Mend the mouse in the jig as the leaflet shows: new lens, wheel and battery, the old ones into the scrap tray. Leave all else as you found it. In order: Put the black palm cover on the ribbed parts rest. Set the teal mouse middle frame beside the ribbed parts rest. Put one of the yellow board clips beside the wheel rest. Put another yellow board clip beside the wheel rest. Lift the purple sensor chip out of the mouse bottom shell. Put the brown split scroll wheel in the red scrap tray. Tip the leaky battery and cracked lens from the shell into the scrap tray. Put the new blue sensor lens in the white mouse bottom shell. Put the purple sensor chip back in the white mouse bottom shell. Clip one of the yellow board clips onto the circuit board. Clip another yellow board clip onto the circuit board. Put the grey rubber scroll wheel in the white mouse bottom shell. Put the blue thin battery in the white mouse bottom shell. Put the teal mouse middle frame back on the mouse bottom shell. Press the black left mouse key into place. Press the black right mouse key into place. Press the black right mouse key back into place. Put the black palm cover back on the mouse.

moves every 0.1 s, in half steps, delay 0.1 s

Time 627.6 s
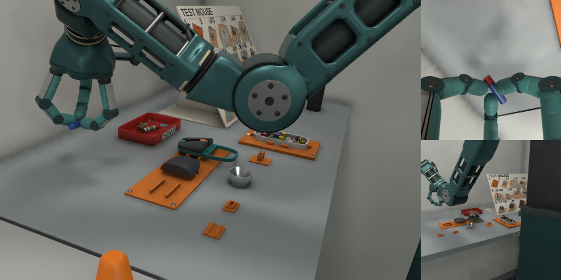C522 R447558397484598506515509402011t500487636i514508637m489506637e519531373

Re513468498
Re513468498
Re513468498
Re511466499
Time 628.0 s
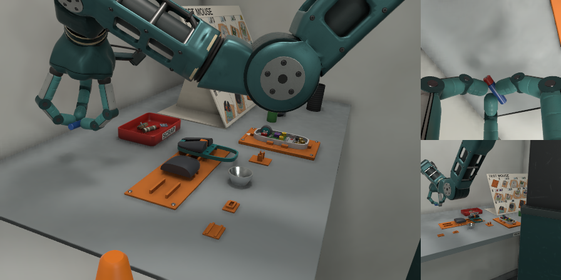C522 R447558397484598506515509402011t500487636i514508637m489506637e522524373

Re509466499
Re509466499
Re509466499
Re507464498
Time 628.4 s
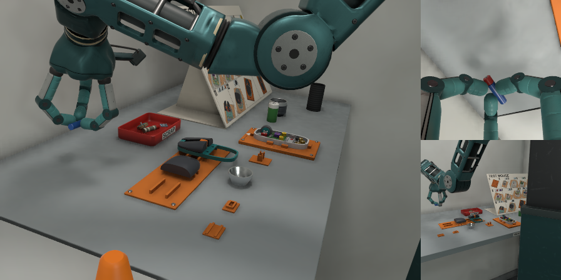C522 R447558397484598506515509402011t500487636i514508637m489506637e524516372

Re506462500
Rt500502498i495498497m502500499e504462499
Re504462499
R500498500e503466499
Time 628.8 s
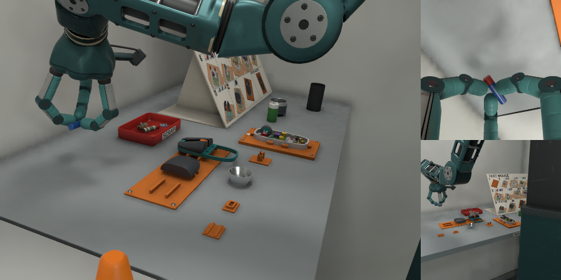C522 R447558397484598506515509402011t500487636i514508637m489506637e525508372

Re503472499
Ri495499497m502500499e500478500
Ri495499497m502500499e500480500
Ri495499498m502500499
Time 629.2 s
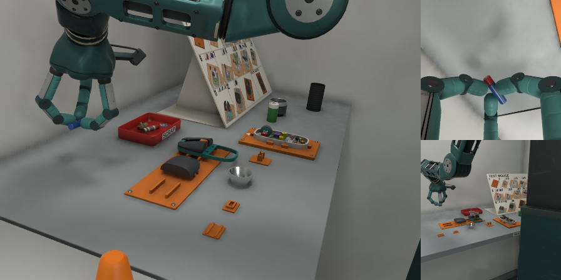C522 R447558397484598507515509402011t500487636i514508636m489506637e525501372

Re500488500
hold
Ri495498497m502500499
Ri495499497m502500499
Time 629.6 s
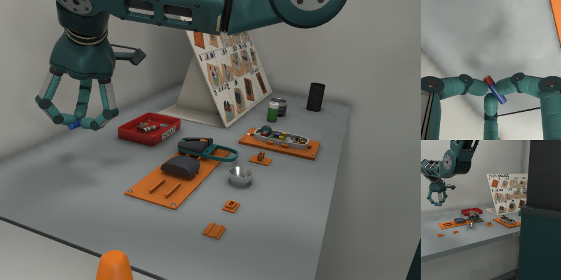C522 R447558397483598507515509402011t500487636i514508637m489506637e525498372

Ri495499497m502500499
Ri495499498m502500499
Ri495499498m502500499
R506498502i495499498m502500499
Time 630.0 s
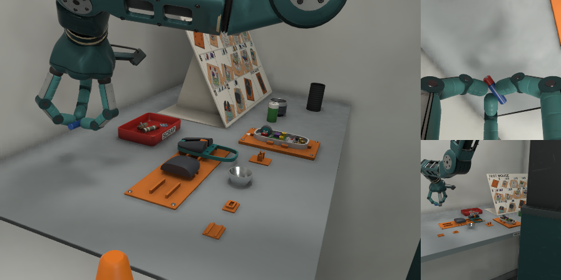C522 R447558397483598507515509402011t500487636i514508636m489506637e525499372

R535496514i495499498m502500499
R566496528i495499498m502500499
R580496537499502497500i495498497m502500499
R582494538t500503498i494498497m503500499
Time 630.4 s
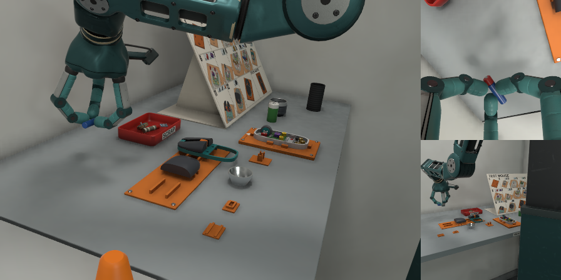C522 R454557400483598506515509402011t500487636i514508637m489506637e533503373

R582494538499500496500i494498496m503499498
R582496538499500496500i494498497m503499498
R582500538497500495500i494498497m503499498
R582502540497502495500i494498497m503500498
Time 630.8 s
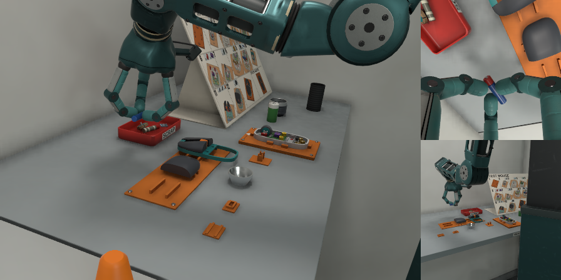C522 R473556409486599506515508401011t500487636i514508636m489506637e548509375

R580502539499502496500t500502499i495499498m502500499
R578502537499500496500i495499498m502500499
R580502533499500496500i495499498m502500499
R580502533499500496500i495499497
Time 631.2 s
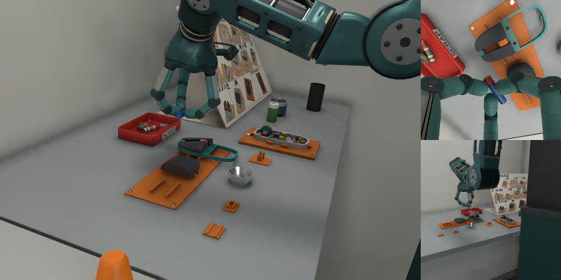C522 R490557417489599504514506401011t500487636i514508637m489506637e560512374

R577502534499500496500t500502498i495499497
R573504535497502495500i495499497
R567506533497502495500i495499497
R564506530500500494500i495499498m502500499
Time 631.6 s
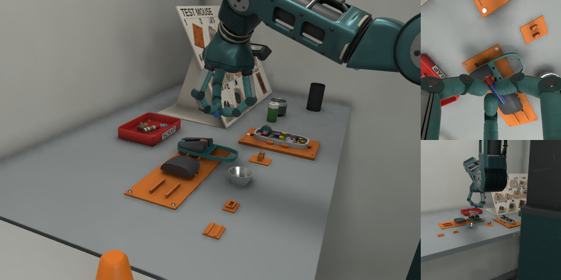C522 R507557425492600503514504401011t500487636i514508636m489506637e570512371

R563506527500500494500i495499498m502500499
R559506524i495499498m502500499
R555506525499502496500i495499498
R552508521i495499497
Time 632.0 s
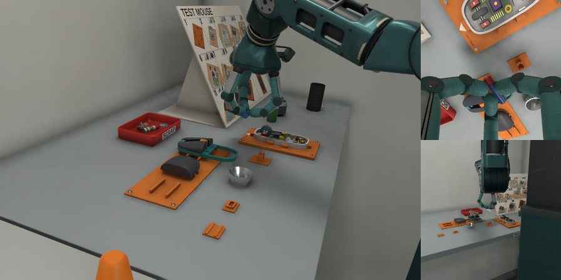C522 R521559431495600502514502401011t500487636i514508637m489506637e574512368

R547508522499500496500i495499497
R546508521497500495500i495499497
R542508520i495499498
R538508519499502496500i495499498m502500499
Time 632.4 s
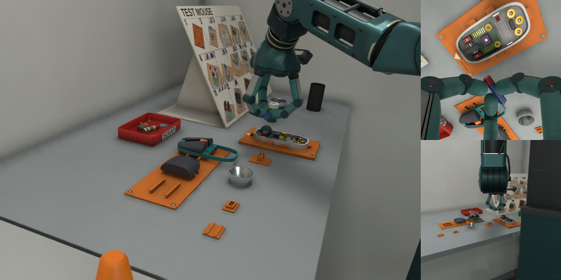C522 R532560436498600500514500401011t500487636i514508636m489506637e575512366

R534510518500502494500i495499498m502500499
R530510518499500496500i495499498m502500499
R527510515499500496500i495499497m502500499
R523510512i495499497m502500499
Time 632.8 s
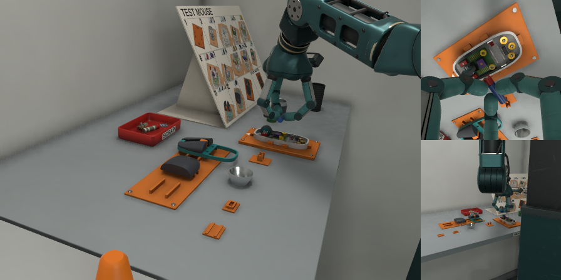C522 R540562440501600499513499401011t500487636i514508637m489506637e574512366

R520510509i495499497m502500499
R517510506i495499498m502500499
R513512504i495499498m502500499
R511512504i495499498m502500499
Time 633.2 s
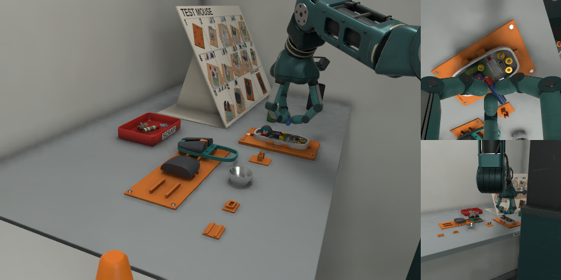C522 R544565442502600499513499401011t500487636i514508637m489506637e574512366

R508512503i495499497m502500498
R504512501i495499497m502500498
R500508500i495499497m502500498
Ri495499498m502500499
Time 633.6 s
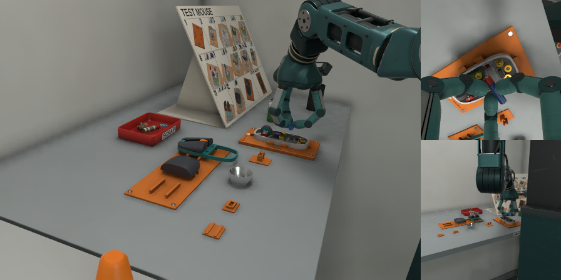C522 R546567443502600499513499401011t500487636i514508636m489506636e574512365

Ri495499498m502500499
Ri495499498m502500499
Ri495499497m502500499
Ri495499497m502500499
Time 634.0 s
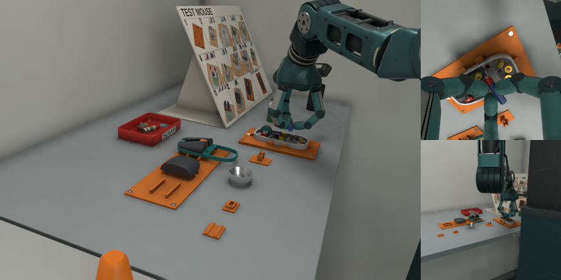C522 R546568442502600499513499401011t500487636i513508637m489506636e574512365

Ri495499497m502500499
Ri495499498m502500499
Ri495499498m503500499
Ri495499498m503500499
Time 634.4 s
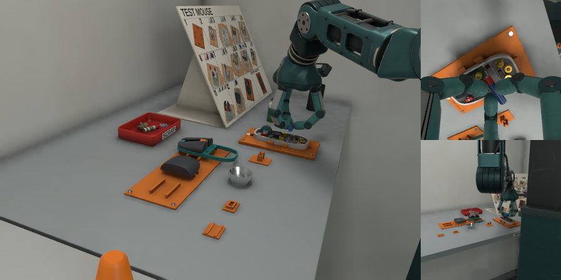C522 R546568442502600499513499401011t500487636i513508636m489506636e574512365

R502500501498500499500i495499497m502500499
R501504503497500497500i495499497m502500498
R502510507497500495500t500501499i495499497m502500498
R501512504i495499498m502500499
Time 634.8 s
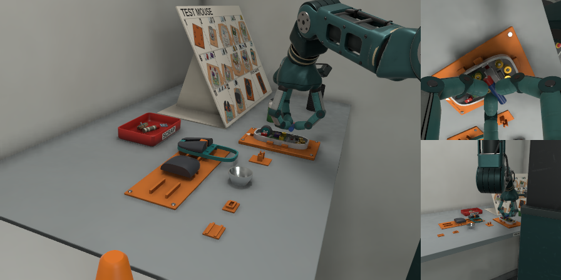C522 R546568442503600498513498401011t500487636i513508636m489506636e574512366

R499512502i495499498m503500499
R500512500i495499498m503500499
R500510500i495499497m502500499
R500506500i495499497m502500498
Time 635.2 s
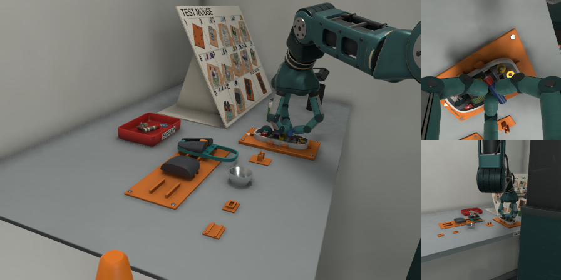C522 R546571443505600498513497401011t500487635i513508636m489506636e573512367

Ri495499497m502500498
Ri495499498m502500499
Ri495499498m503500499
Ri495499498m503500499
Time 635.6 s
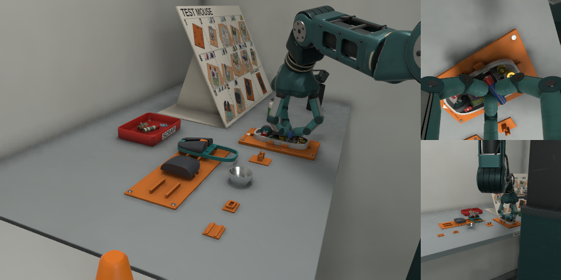C522 R546572443505600498513497401011t500487635i513508636m489506636e573512367

Ri495499497m503500499
Ri495499497m502500498
Ri495499497m502500498
Ri495499498m502500499
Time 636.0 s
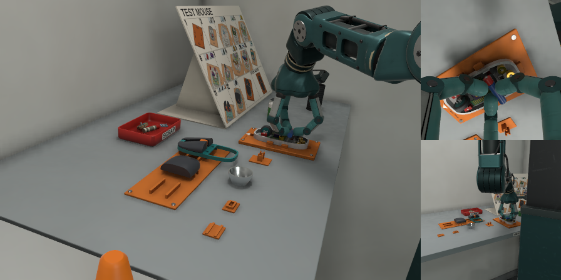C522 R546572443505600498513497401011t500487635i513508636m489506636e573512367

Ri495499498m503500499
Ri495499498m503500499
R500502500i495499498m503500499
R502502501i495499497m502500498
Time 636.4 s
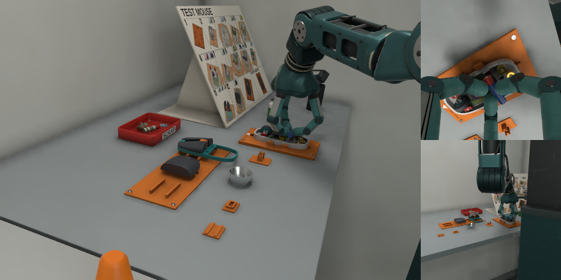C522 R546572443505600498513497401011t500487635i513508636m489506636e573512367

R502502501i495499497m502500498
R502502501i495499497m503500498
Ri495499498m503500499
R500502500i495499498m503500499
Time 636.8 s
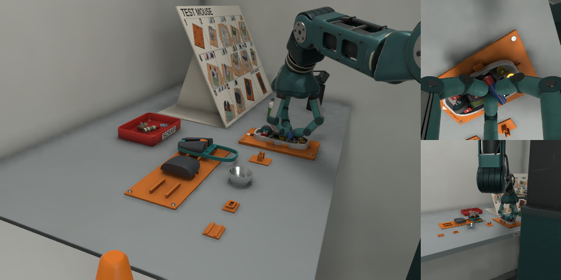C522 R547572443505600498513497401011t500487635i513508636m489506636e573512367

Ri495499498m503500499
Ri495499497m503500498
Ri495499497m503500498
Ri495499497m503500498
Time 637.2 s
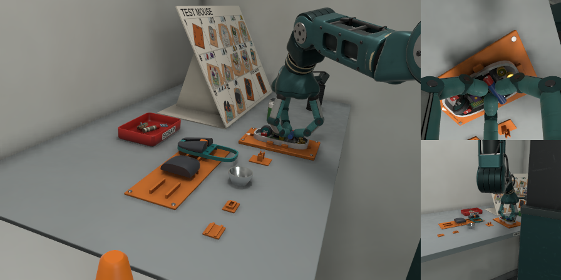C522 R547573443505600498513497401011t500487635i513508636m489506636e573512367

Ri495499498m503500499
Ri495499498m503500499
Ri495499498m503500499
Ri495499497m503500498
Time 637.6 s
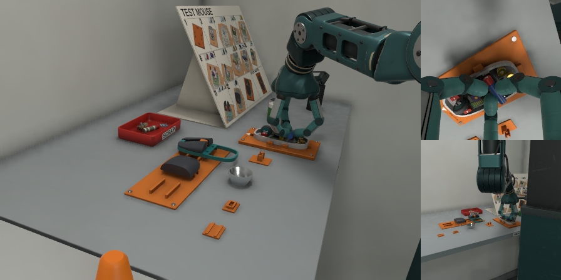C522 R547573443505600498513497401011t500487635i514508636m489506637e573512367

Ri495499497m503500498
Ri495499497m503500498
Ri495499497m503500498
R501498498i495499497m503500498
Ri495499498m503500499
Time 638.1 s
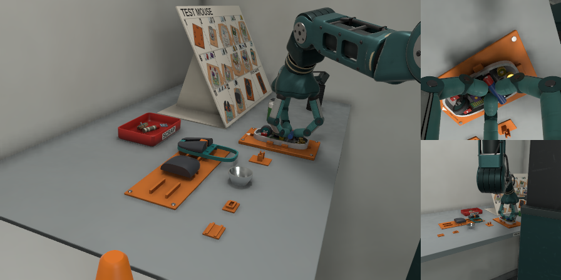C522 R547573443505600498513497401011t500487635i514508636m490506636e573512367

Ri495499498m503500499
Ri495499498m503500499
Ri495498497m503500498
Ri495498497m503500498
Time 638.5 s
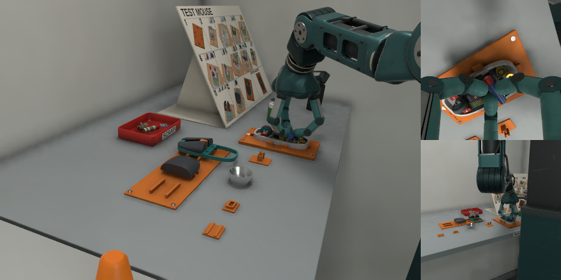C522 R547572443505600498513497401011t500487635i514508636m490506637e573512367

Ri495498497m503500498
Ri495499497m503500498
Rt500501500i496499498m502500499
Ri499500500m501500500
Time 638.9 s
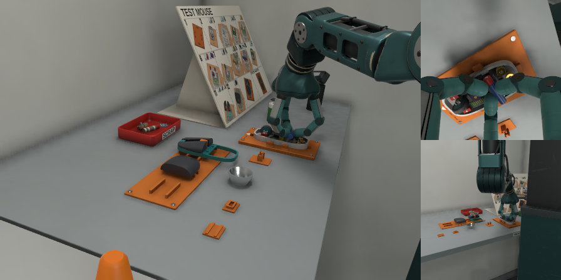C522 R547572443505600498513497401011t500487635i514508636m490506637e573512367

Rt500499500i501500500m499500500
Rt500498500i501501500m499501500
Rt500497500i502501500m498501500
Rt500497500i502501500m497502500
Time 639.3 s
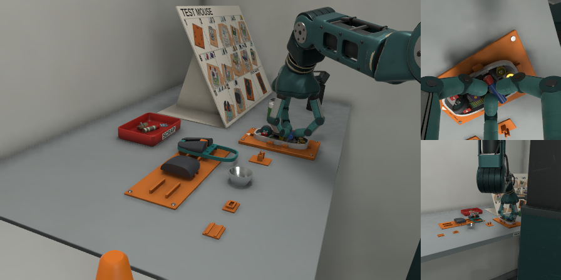C522 R547572443505600498513497401013t500485636i515508637m489507637e573512367

Rm496503500
Rt500498500
hold
hold
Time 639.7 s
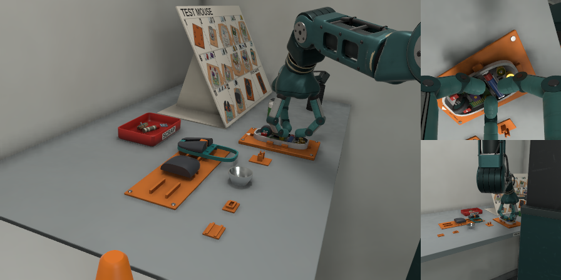C522 R547572443505600498513497401019t500483636i516509637m485509637e573512367

hold
Rt500500501
hold
hold
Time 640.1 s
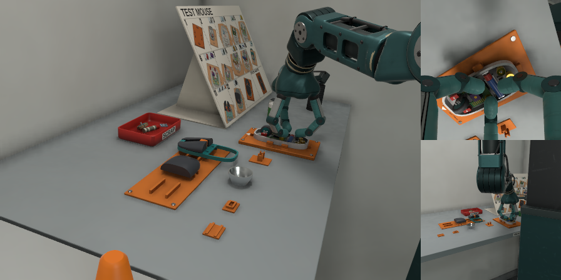C522 R547572443505600498513497401020t500482636i516509637m484509637e573512367

hold
hold
hold
hold
